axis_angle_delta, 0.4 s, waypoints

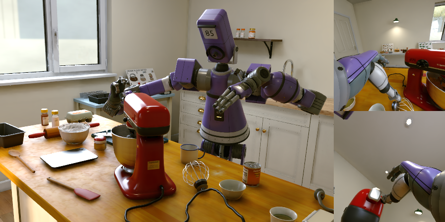R 520 -296 335, 66 75 6, -3 -6 100, 53, tips 14 14 125, 24 81 126, 6 82 125, -10 40 66. L 559 128 317, 32 -54 -78, -94 -7 -34, 96, tips 15 12 123, 21 -105 125, 4 -106 126, -12 -107 122. Base. Camera 1748 427 587, -89 -38 -23, -40 92 3

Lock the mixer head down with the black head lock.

right position: 5.8 -2.1 -2.8; rotation: -0.38 0.89 0.27 16.3; gripper: 4.5; thumb: 0.1 0.2 0.0; index: 0.0 -0.4 0.0; middle: 0.0 -0.3 0.0; ring: -0.1 0.0 0.0
left position: 0.0 0.0 0.0; thumb: 0.0 0.1 0.0; index: 0.0 -0.1 -0.1; middle: 0.0 0.0 0.0; ring: -0.1 0.0 0.0
base: 0.0 0.0 0.0
